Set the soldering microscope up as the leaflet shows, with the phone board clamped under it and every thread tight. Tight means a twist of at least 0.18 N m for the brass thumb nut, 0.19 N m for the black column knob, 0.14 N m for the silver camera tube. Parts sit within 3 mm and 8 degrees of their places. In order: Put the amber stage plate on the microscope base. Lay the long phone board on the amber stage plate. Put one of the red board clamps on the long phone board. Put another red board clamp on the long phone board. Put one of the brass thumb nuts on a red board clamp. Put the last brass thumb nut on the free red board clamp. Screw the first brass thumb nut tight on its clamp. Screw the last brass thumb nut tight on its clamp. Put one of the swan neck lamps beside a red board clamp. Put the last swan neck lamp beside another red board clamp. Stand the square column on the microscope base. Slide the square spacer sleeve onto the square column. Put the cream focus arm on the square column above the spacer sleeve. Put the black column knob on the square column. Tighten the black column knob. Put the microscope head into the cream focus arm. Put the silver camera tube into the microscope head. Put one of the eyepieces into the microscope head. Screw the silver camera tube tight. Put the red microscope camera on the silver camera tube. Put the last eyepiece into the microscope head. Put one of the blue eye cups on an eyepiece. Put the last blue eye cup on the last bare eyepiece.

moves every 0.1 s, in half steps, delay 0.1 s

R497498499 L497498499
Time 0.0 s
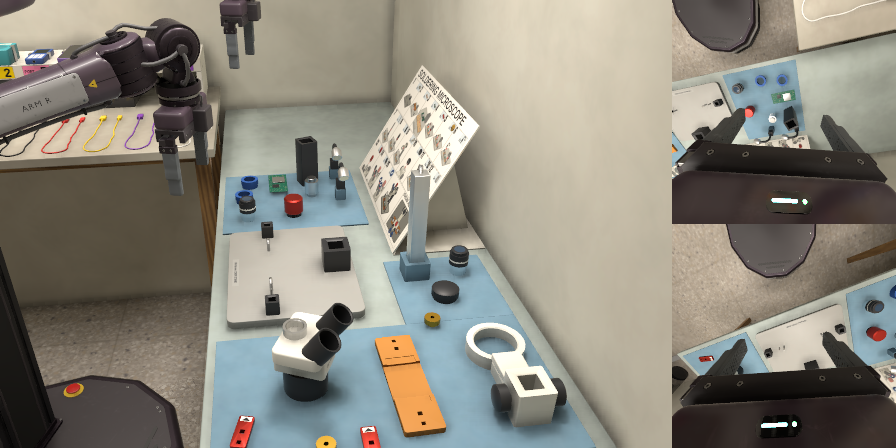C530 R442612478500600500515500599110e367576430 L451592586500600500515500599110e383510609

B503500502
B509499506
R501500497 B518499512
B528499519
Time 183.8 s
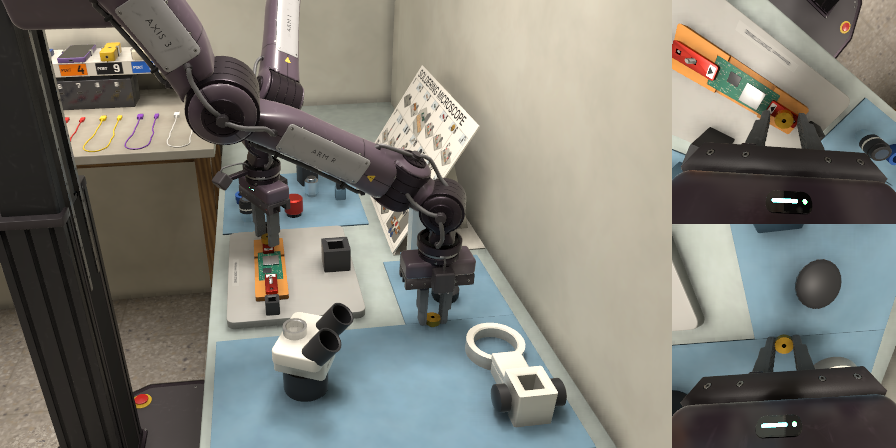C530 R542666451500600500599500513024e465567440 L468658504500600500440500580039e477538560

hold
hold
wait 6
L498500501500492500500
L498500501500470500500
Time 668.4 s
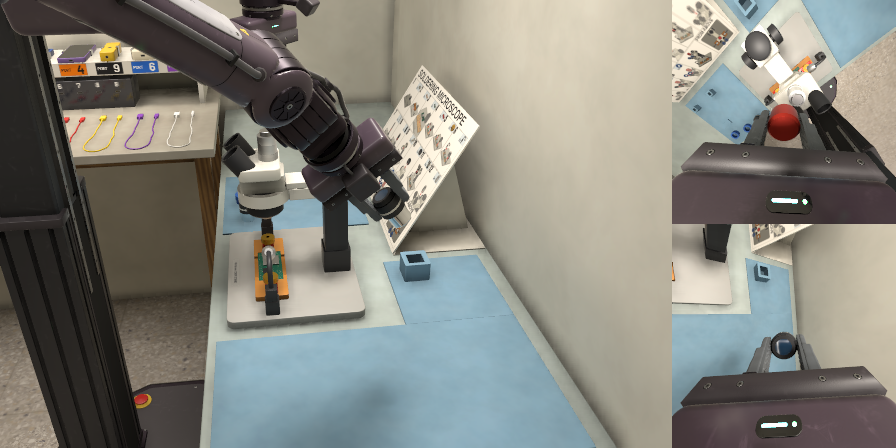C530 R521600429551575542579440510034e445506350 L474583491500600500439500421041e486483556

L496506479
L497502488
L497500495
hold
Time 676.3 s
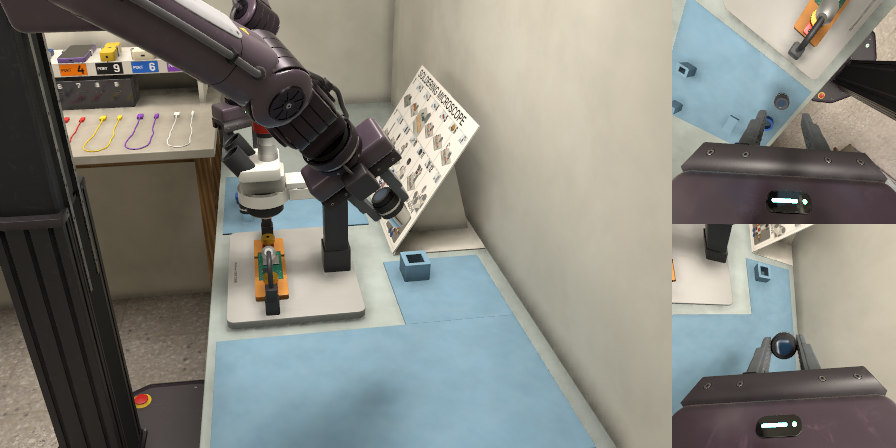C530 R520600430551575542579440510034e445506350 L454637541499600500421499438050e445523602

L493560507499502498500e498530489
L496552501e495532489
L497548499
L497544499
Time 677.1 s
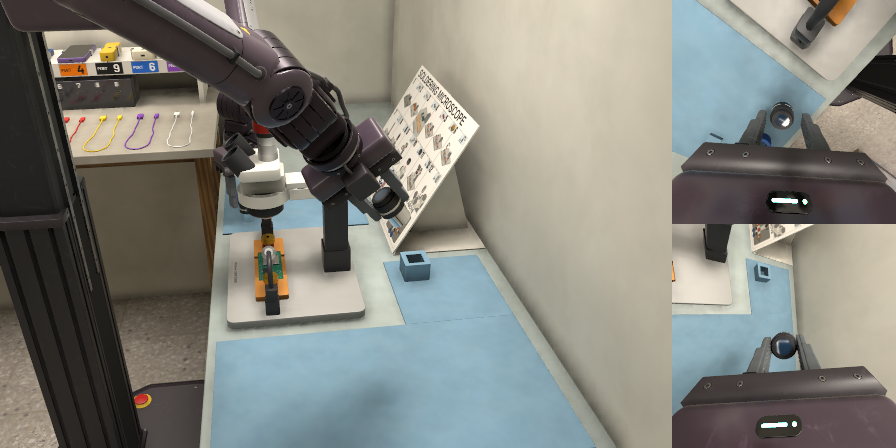C530 R520600430551575542579440510034e446506351 L453659542500600500421500439050e447534597

L500514500
L498506501
hold
hold
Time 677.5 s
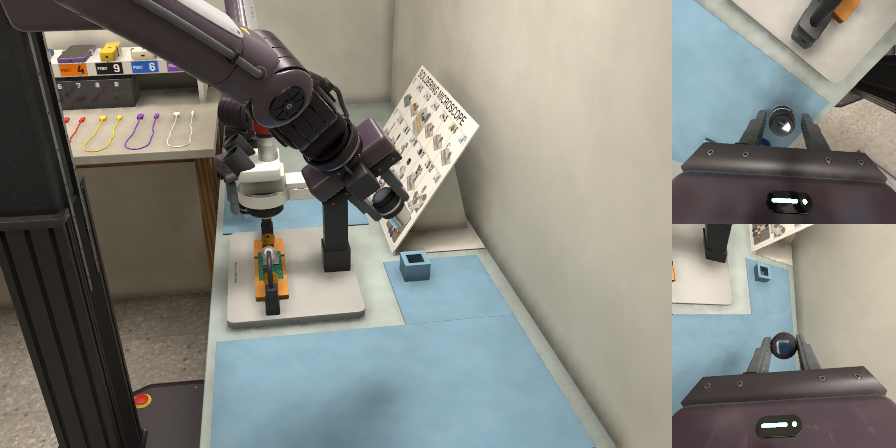C530 R520600430551575542579440510034e446506351 L453661542500600500421500439050e447535596

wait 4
L500500500
hold
L499498498
hold
hold
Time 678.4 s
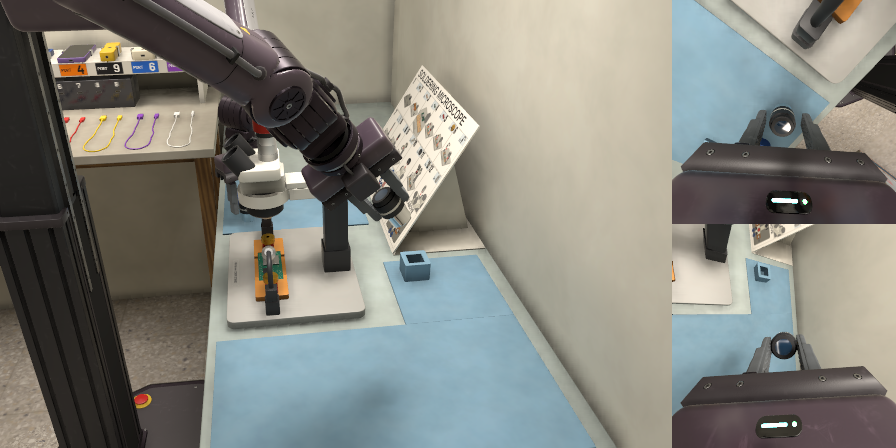C530 R520600430551575542579440510034e446506351 L453661542500600500421500439050e447535596

L499500503500500500503
L499500503500500500468
L499500503
hold
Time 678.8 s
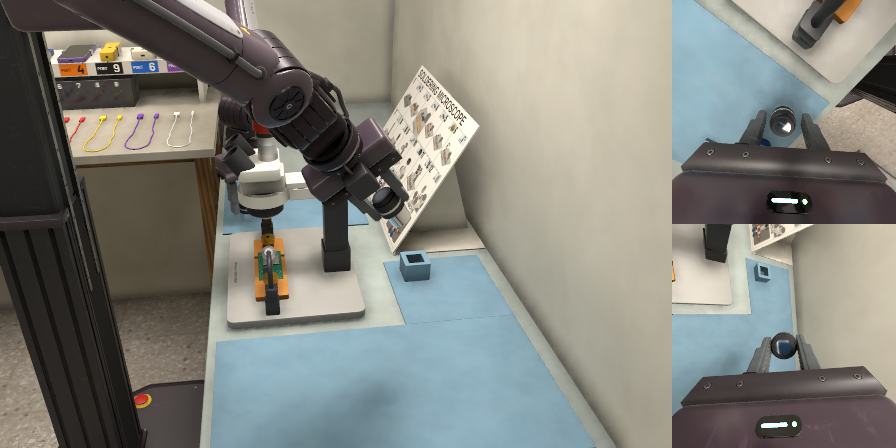C530 R520600430551575542579440510034e446506351 L454661542500600500421500439043e447535596

hold
hold
hold
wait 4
L497484502
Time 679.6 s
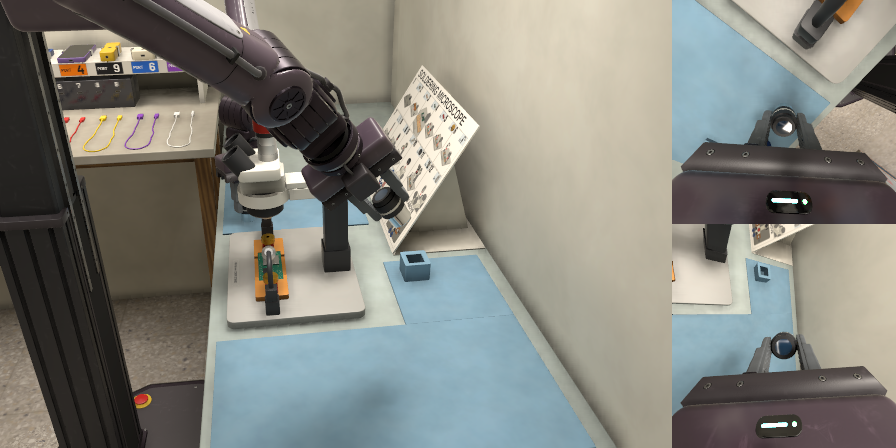C530 R520600430551575542579440510034e446506351 L454660542500600500421499439035e447535596

L497464502
L499444503
L498430501
L497424499
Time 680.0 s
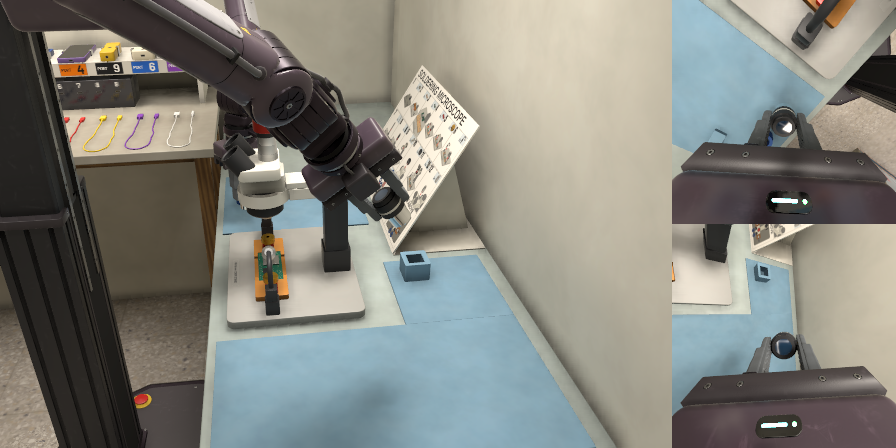C530 R520600430551575542579440510034e446506351 L453649542500600499421499439035e444529601

L498426501
L497444502
L497464502
L498482501
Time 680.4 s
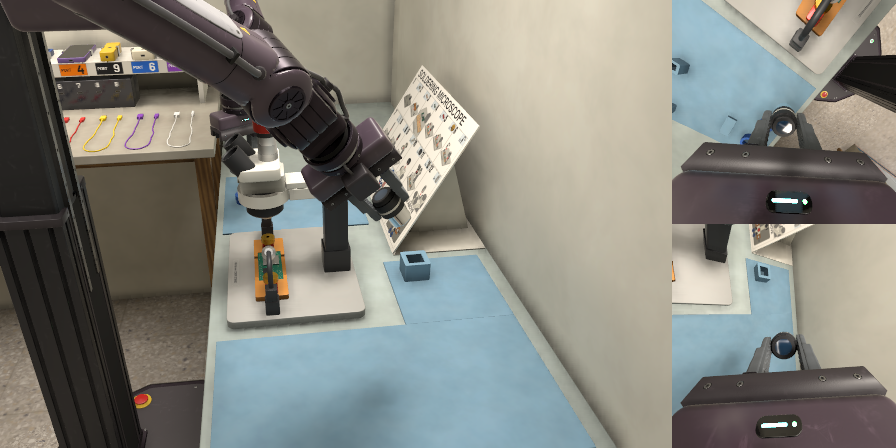C530 R520600430551575542579440510034e446506351 L453636543500600500421500439035e440522604

hold
hold
hold
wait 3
R500498500 L500498500 B499500500
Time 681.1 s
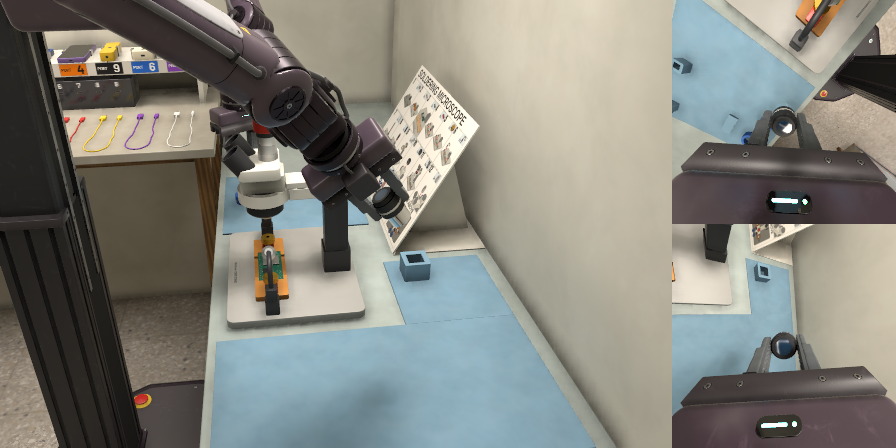C530 R520600430551575542579440510034e446506351 L453636543500600500421500439035e440522604

R502500503 L502498503 B498499500
R503498505 L505498504 B497499500
R505498504 L505500504 B496498500
R508498504 L508500504 B495498500
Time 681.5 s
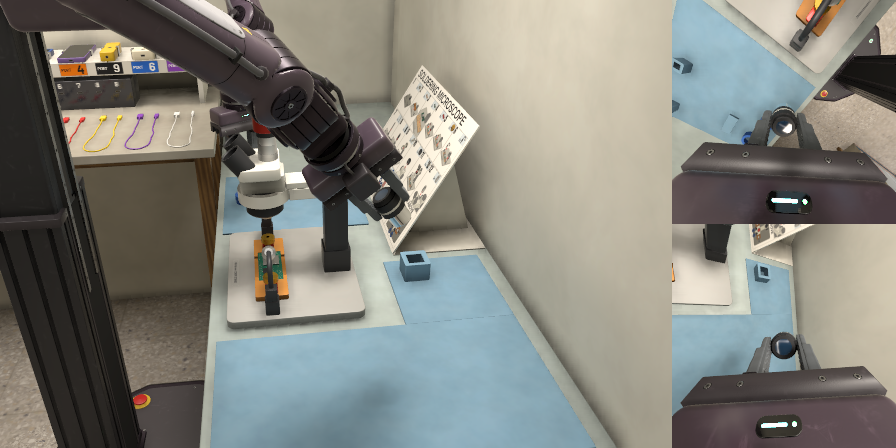C530 R521600430551575542579440510034e446506350 L454636543500600500421499439035e439522604

R511498505 L509498506 B494498500
R512498507 L512498507 B493497500
R513498508 L514500510 B492497500
R514498507 L516498509 B491497500
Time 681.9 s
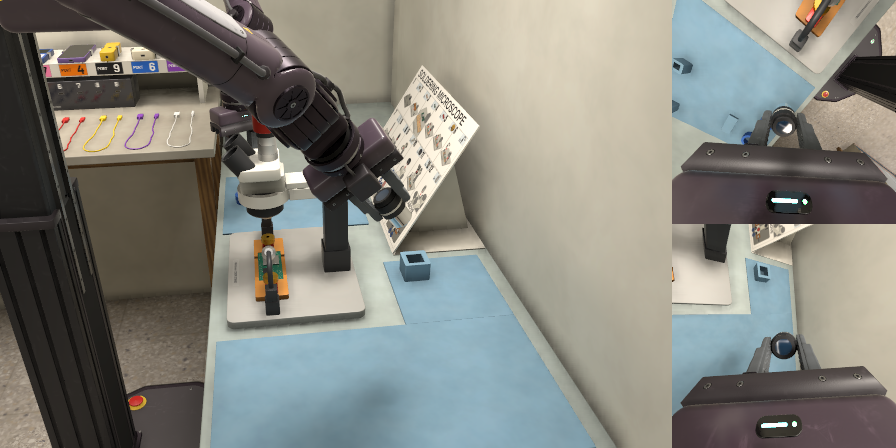C530 R521601430551575542579440510034e447506350 L454636543500600500421499439035e436521602

R516498509 L517498511 B490496500
R517498511 L518500512 B489496500
R518498512 L519498511 B489496500
R519498511 L521498510 B489496500
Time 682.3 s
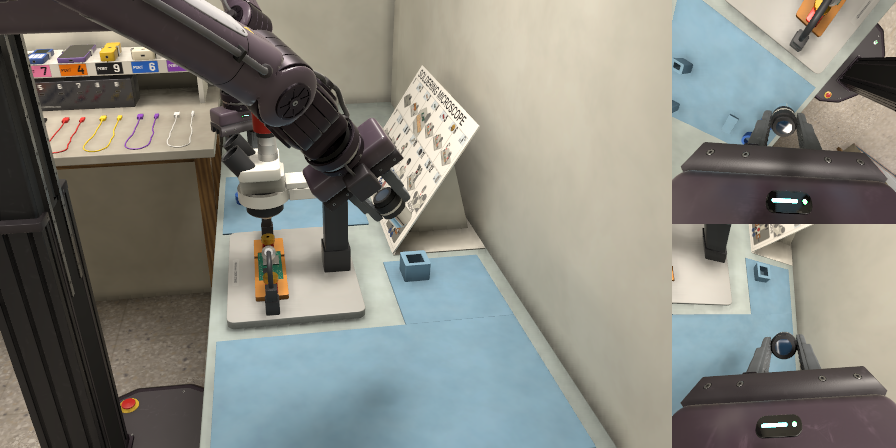C530 R521601430551575542579440510034e447506349 L454636543500600500421499439035e432521600

R522498512 L522500512 B488495500
R523498513 L523500513 B487495500
R523496513 L523498513 B486495500
R523496513 L526498514 B485495500
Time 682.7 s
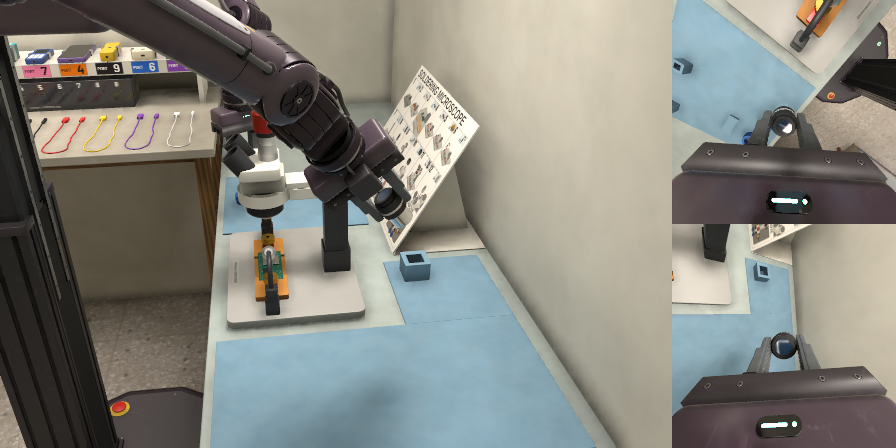C530 R521601430551575542579440510034e447507349 L454636543500600500421499439035e428520597

R524498515 L526498514 B485494500
R526498514 L526498514 B485494500
R526498514 L527498515 B485494500
R529498514 L528498517 B485495500
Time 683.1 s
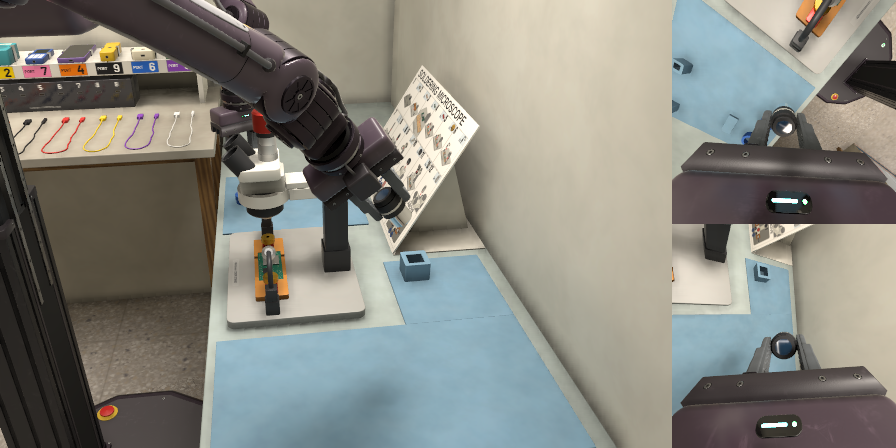C530 R521600430551575542579440510034e447507348 L454636543500600500421499439035e423520593

R528498517e536496522 L527498515 B485495500
R526498517 L527500515e518496495 B485494500
R527496515 L527498515 B484494500
R526498514 L529496514 B484494500
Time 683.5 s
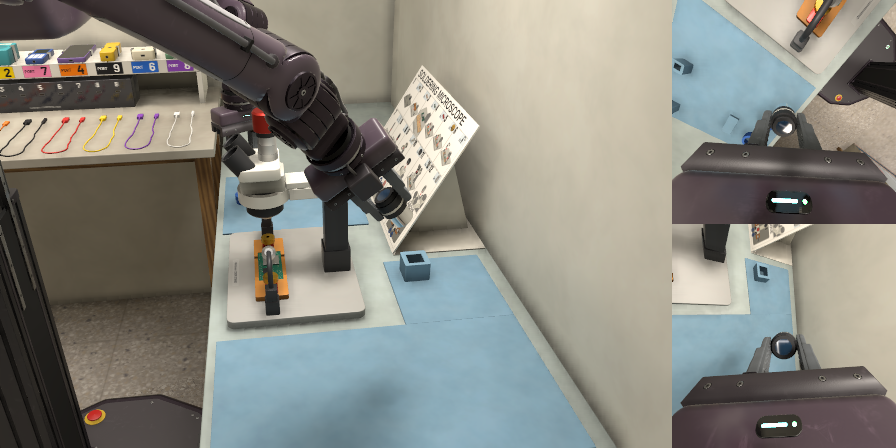C530 R521600430551575542579440510034e447507349 L454636543499600500421499439035e419519589

R526498514 L528498513 B484494500
R526498514 L527500515 B485494500
R526498514 L527498515 B485495500
R526498514 L527498515 B486495500
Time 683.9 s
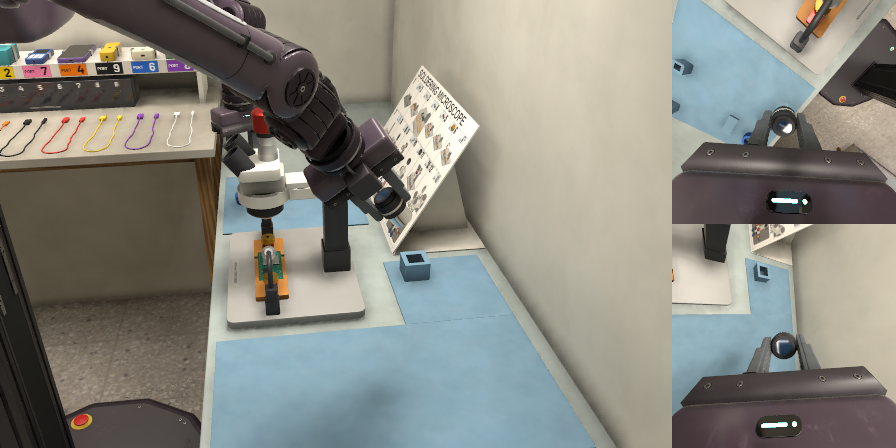C530 R521600430551575542579440510034e446508350 L454636543500600500421499439035e414519585

R524498515 L526498514 B486495500
R523498513 L523498513 B486494500
R522498512 L522498512 B487495500
R521496510 L522498512 B488495500
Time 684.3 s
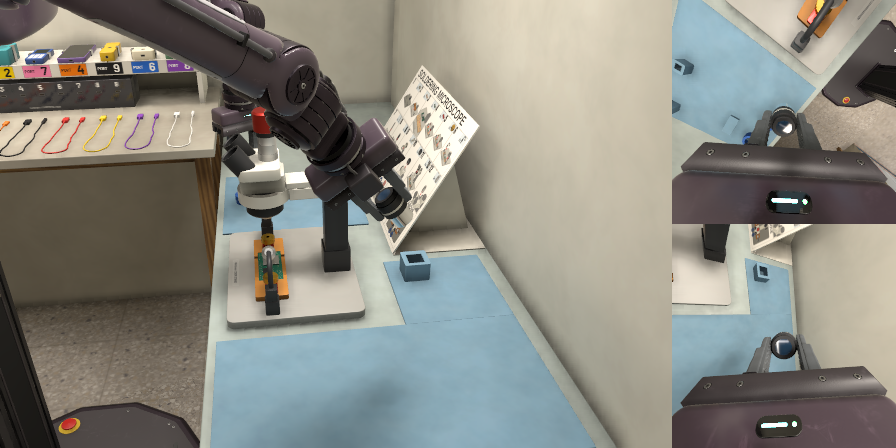C530 R521601430551575542579440510034e444508350 L454636543499600499421499439035e410519581

R521496513 L522498512 B488496500
R519498511 L519498511 B488496500
R518498509 L517498511 B489496500
R516496509 L516498509 B490496500
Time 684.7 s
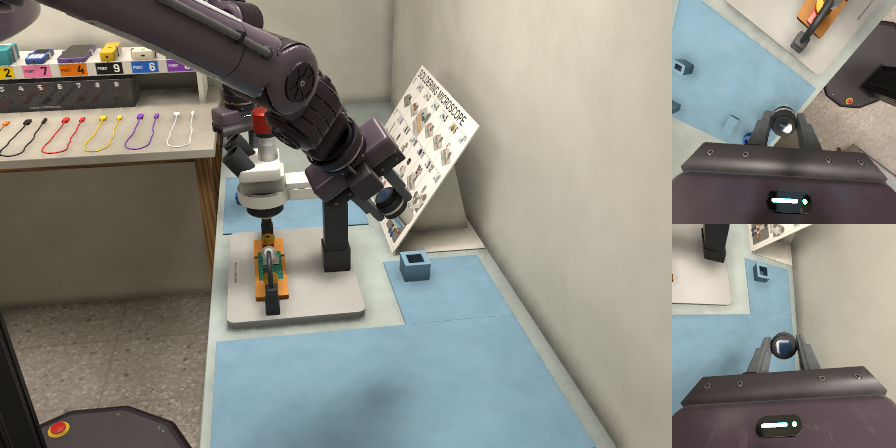C530 R521601430551575542579440510034e442509351 L454636543500600500421499439035e408519577

R514498507 L516498506 B491497500
R513498506 L514498507 B492497500
R512498507 L512498507 B493497500
R509498506 L510498508 B494498500
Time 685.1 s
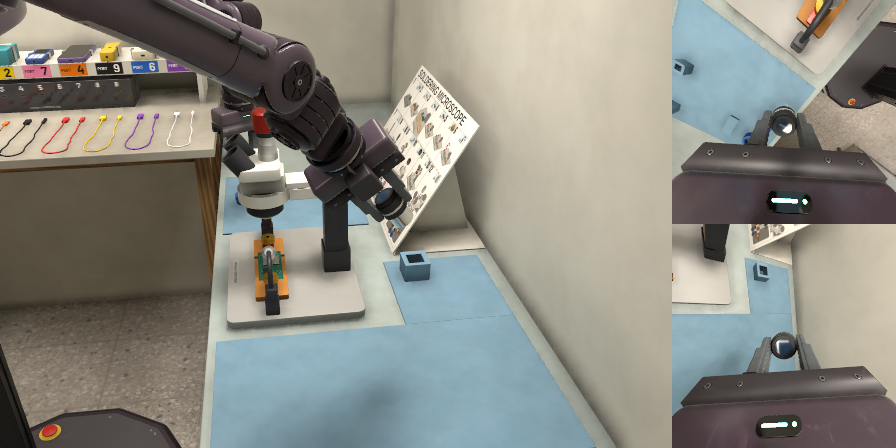C530 R521600430551575542579440510034e441509352 L454636543500600500421499439035e406519574

R508498504 L508498504 B495498500
R505498504 L505498504 B496498500
R504498502 L504498502 B497499500
L503498501 B498499500
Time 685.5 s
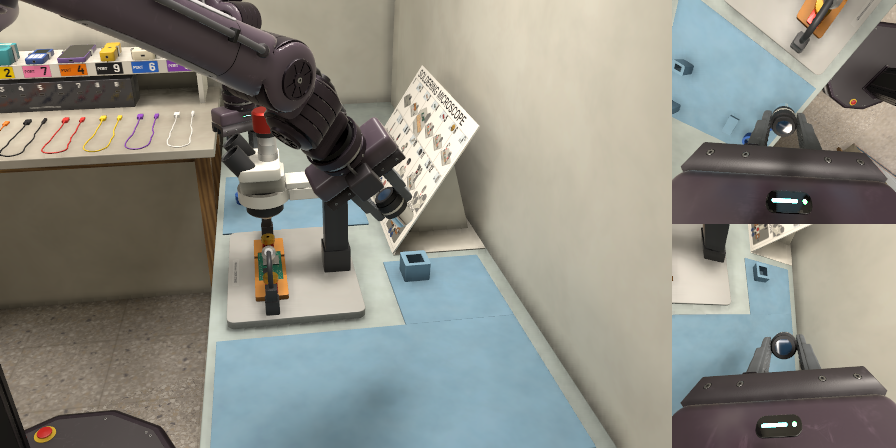C530 R522601430551575542579440510034e440510353 L454636543500600500421499439035e405519573

R500498500
hold
R497498499
hold
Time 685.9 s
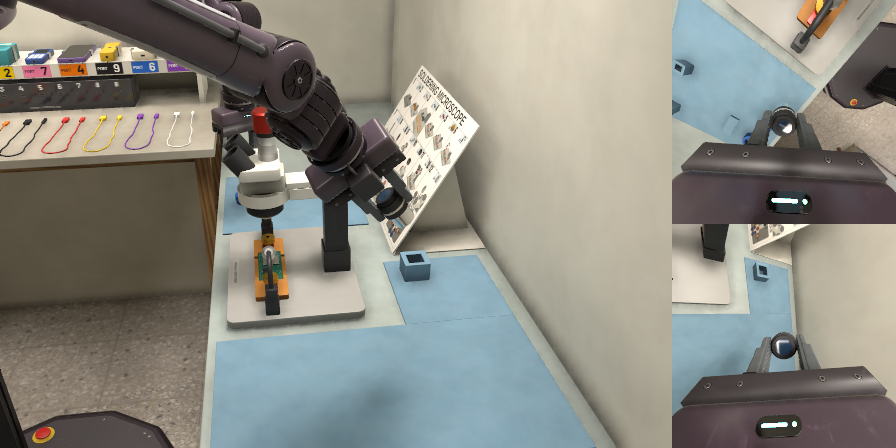C530 R522601430551575542579440510034e440510353 L454636543500600500421499439035e405519573

hold
R483494504
R468490507
R452484511500502500500
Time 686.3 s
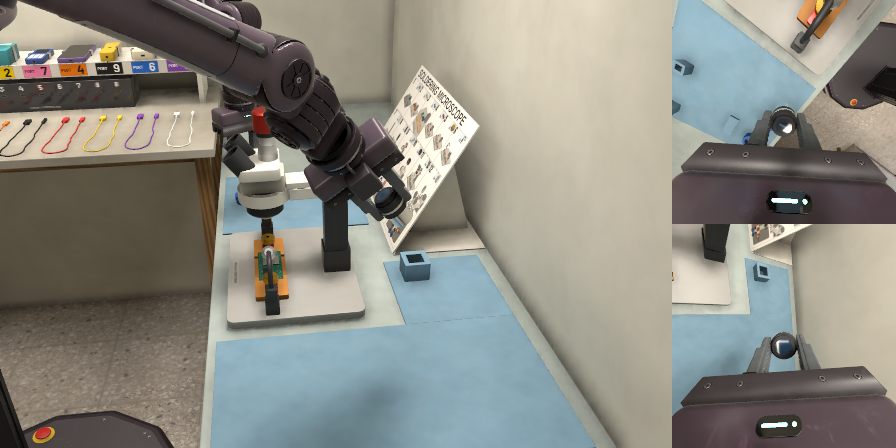C530 R519600430551575542579440510034e439509351 L454636543500600500421499439035e405519573

R437478518499502503500
R425474521499502503500
R417474524499504503500
R415474528
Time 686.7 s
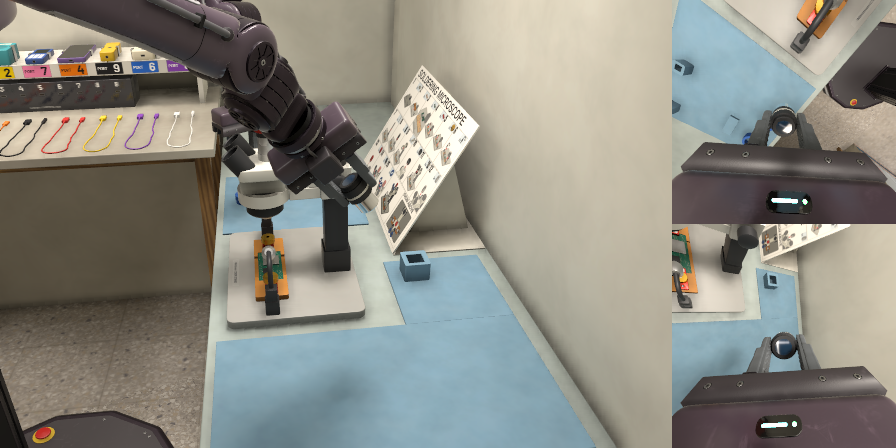C530 R503595435551576540581442509034e435507347 L454636543500600500421499439035e405519573

R416474530499502503500
R418478536
R420482542e514496514
R419486547 Le505502497
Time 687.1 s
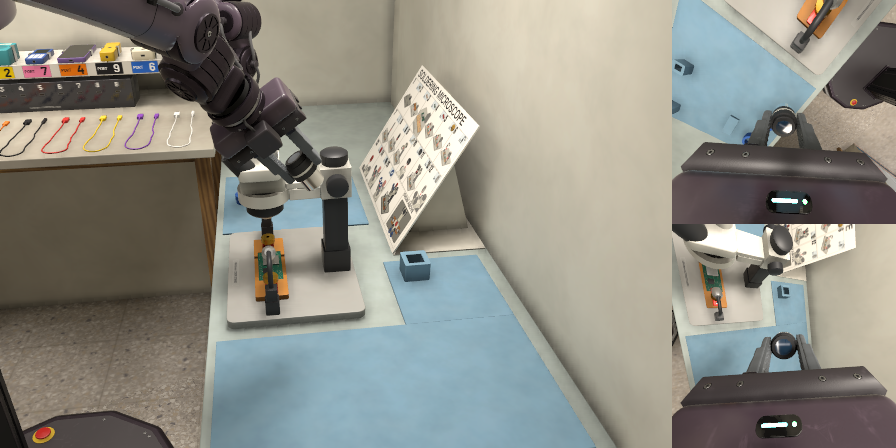C530 R487590442550577540582443508034e435506346 L454636543500600500421499439035e404520573

R421486551e528502532
R423486554 Le508496494
R425494553e537516552
R426488555
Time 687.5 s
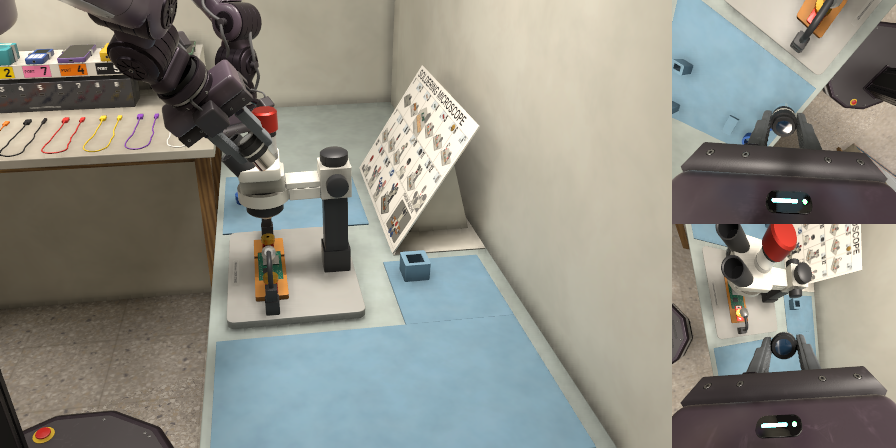C530 R468587456550577540582443508034e442507355 L454636543500600500421500439035e405519573

R423492554
R429490555500502500500
R437496554
R457502551
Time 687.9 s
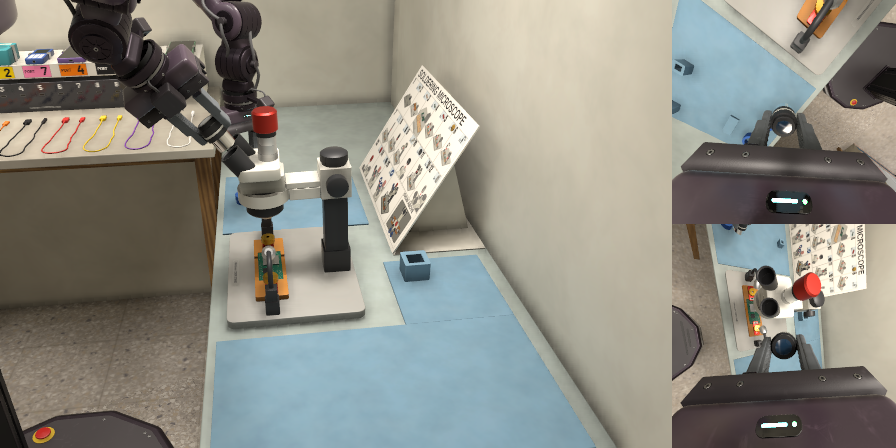C530 R452586468550577539582443507034e452512375 L454636543500600500421499439035e405519573

R477508544
R493510533
R501512523
R502510518
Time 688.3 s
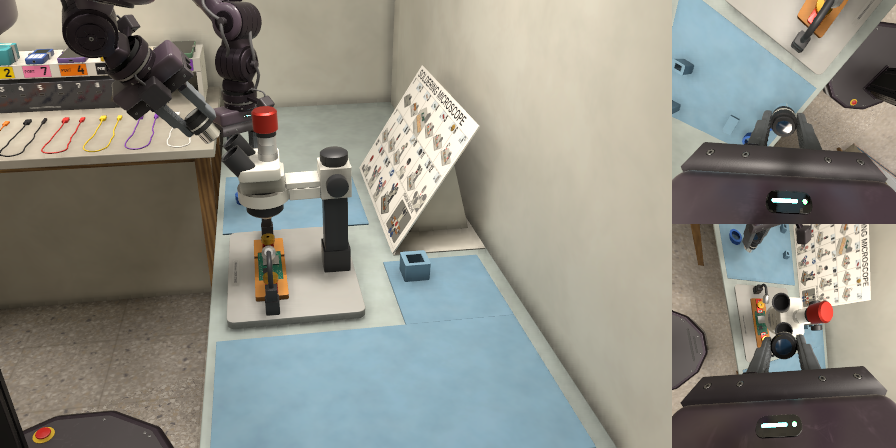C530 R450588476551577539582443507034e454515386 L454636543500600499421499439035e405519573

R501506512
R499502506
hold
hold
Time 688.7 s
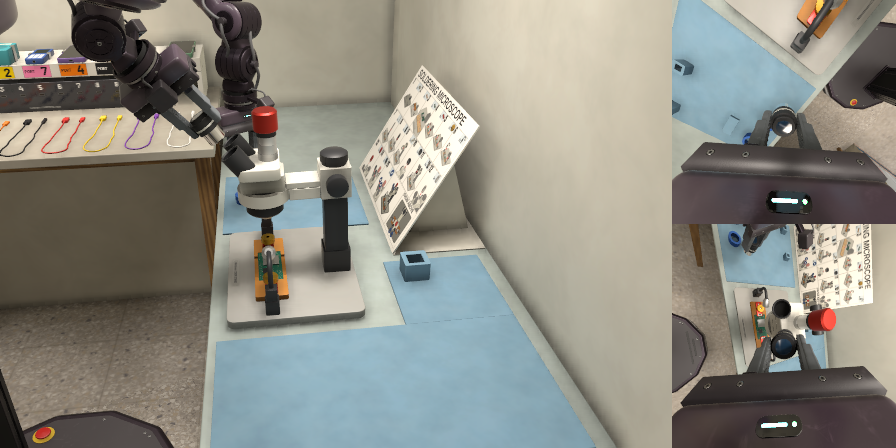C530 R451590479550577539582443507034e454516388 L454636543500600500421499439035e405519573

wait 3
R498498497
R497498495
R497498495
hold
